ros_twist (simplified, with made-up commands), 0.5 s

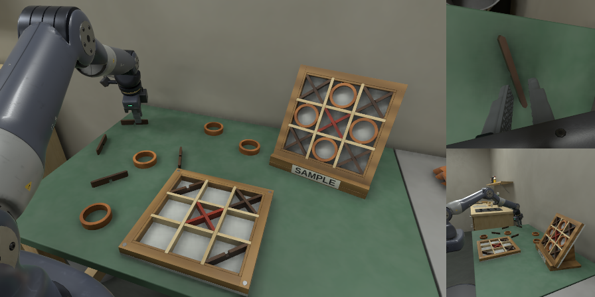R 737 242 32, 27 12 -95, 87 39 30, 22. Base. Camera -3 -308 506, 78 25 -57, 32 -95 2

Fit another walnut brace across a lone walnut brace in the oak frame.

twist: {linear: {x: 0.001, y: 0.000, z: -0.022}, angular: {x: 0.00, y: 0.00, z: 0.00}}
gripper: {position: 0.022}
cmd_vel: {linear: {x: 0.000, y: 0.000}, angular: {z: 0.000}}
